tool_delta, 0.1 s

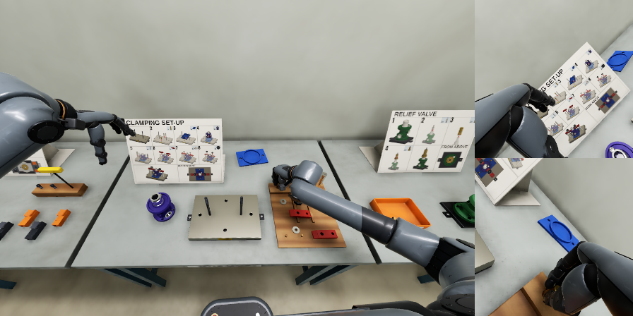R 179 643 444, 0 100 0, -35 0 94, 4, tips 17 35 123, 24 53 124, 6 56 125, -13 40 66. L -347 341 370, 0 100 0, -16 0 -99, 96, tips 17 13 122, 29 -106 123, 6 -107 125, -18 -107 121. Base. Head -4 47. Camera 686, 0 73 68, 100 0 0

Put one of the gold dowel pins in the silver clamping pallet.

R500500494500500500497t501512496i500495499m500494497r500500498 L500500500t500500500i500500500m500500500 B500500500 E500500
